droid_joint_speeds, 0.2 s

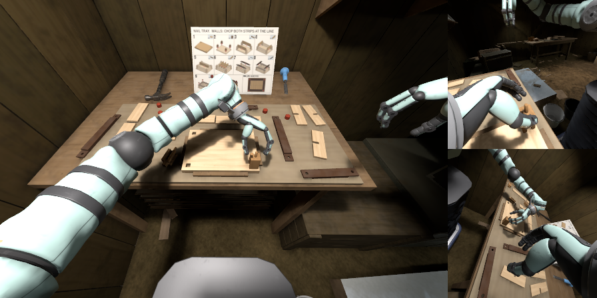R joints 14 99 22 108 158 -97 -4, 386 -352 254, 0 0 -100, 46 89 0, 38, tips 13 14 105, 17 65 105, 3 65 105. L joints 81 15 -49 58 148 -106 12, 441 -95 104, -66 -1 -75, 0 100 -2, 42, tips 12 -12 104, 18 -67 105, 3 -67 105. Torso joints 226. Base. Head 1 42. Camera 152 -2 464, 64 1 -77, 1 -100 0

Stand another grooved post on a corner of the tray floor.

[0.00, 0.00, 0.00, 0.00, 0.00, 0.01, 0.00, 0.53, 0.000, 0.000, 0.000, 0.000, 0.000, 0.000, 0.000, 0.000, 0.000, 0.02, 0.58, -0.03, 0.90, -0.21, 0.24, 0.57, 0.48, 0.000, 0.000, 0.000, 0.000, 0.000, 0.000, 0.000, 0.000, 0.000, 0.000, 0.000, 0.000, 0.00, 0.00, 0.00]
